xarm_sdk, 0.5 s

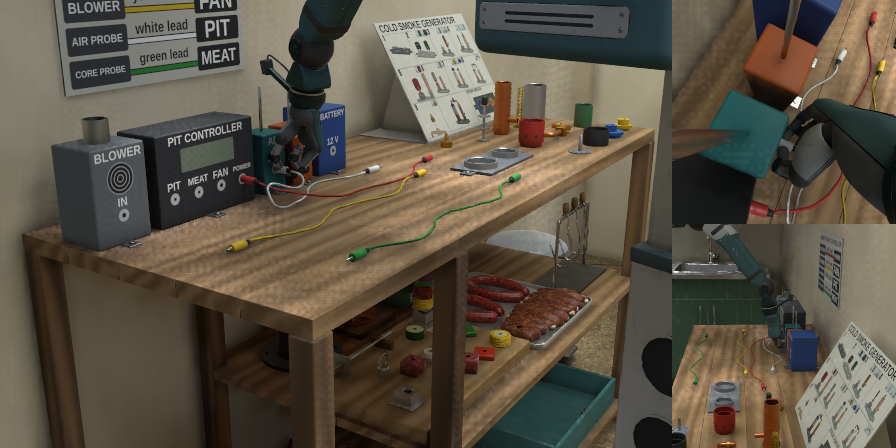R 706 96 837, 13 62 -78, 14 -79 -60, 3, tips 15 34 105, 18 59 109, 7 45 62. Base. Camera -510 832 1192, 78 -55 -30, -58 -81 -2
arm.set_servo_cartesian([706.4, 96.0, 837.2, -142.2, -10.9, 1.6])
arm.set_gripper_position(25)
arm.move_thumb(15.3, 34.2, 105.4)
arm.move_index(18.2, 59.2, 108.6)
arm.move_middle(6.6, 45.0, 62.3)
base.move(0.0, 0.0, 0.0)

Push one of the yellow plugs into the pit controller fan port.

arm.set_servo_cartesian([681.0, 59.6, 881.9, -143.2, -12.3, 2.4])
arm.set_gripper_position(131)
arm.move_thumb(17.4, 26.2, 106.4)
arm.move_index(16.6, 67.9, 107.8)
arm.move_middle(6.6, 43.6, 72.2)
